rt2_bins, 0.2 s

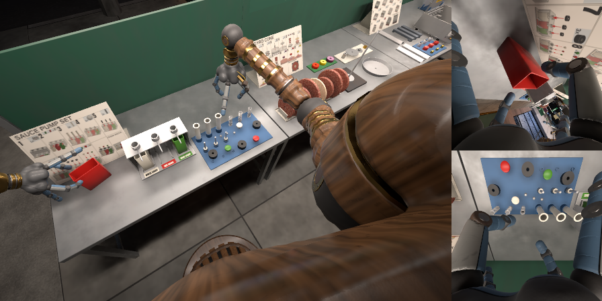R 736 -408 1087, 0 0 -100, 68 73 0, 70, tips 0 -45 179, 145 0 159, 0 44 178, -146 0 157. L 759 415 939, 20 -61 -76, 95 32 -1, 89, tips 0 54 179, 146 0 158, 0 -54 178, -144 0 160. Base. Camera 98 -32 1773, 45 -25 -86, -48 -88 0

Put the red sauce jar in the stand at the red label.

0 128 128 128 128 128 128 164 128 128 128 128 128 128 128 128 128 128 128 128 128 127 113 128 128 128 164 128 121 128 128 128 128 128 135 128 128 128 128 128 128 128
